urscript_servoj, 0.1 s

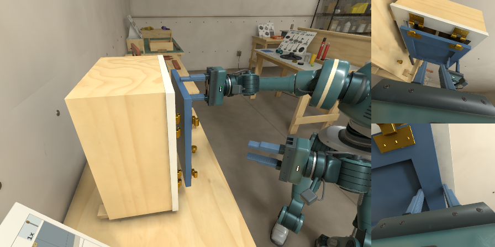R joints -11 77 28 121 3 -73 -21, 462 -579 357, 69 -72 0, 0 0 100, 47. L joints 75 -14 -78 55 -51 21 -148, 487 -343 243, 8 -99 -10, 5 -10 99, 30. Torso joints 305. Base. Camera 904 -275 570, -70 -47 -53, -56 83 0
servoj([-0.1941, 1.3364, 0.4807, 2.1092, 0.0560, -1.2741, -0.3719]) # right
rq_move(145) # right
servoj([1.3094, -0.2502, -1.3580, 0.9672, -0.8830, 0.3595, -2.5854]) # left
rq_move(185) # left
set_torso([0.305])
set_base([0.000, 0.000, 0.0000])

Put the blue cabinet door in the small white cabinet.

servoj([-0.1928, 1.3377, 0.4817, 2.1088, 0.0503, -1.2713, -0.3711]) # right
rq_move(168) # right
servoj([1.3099, -0.2473, -1.3595, 0.9724, -0.8834, 0.3570, -2.5833]) # left
set_base([0.000, 0.000, -0.0001])
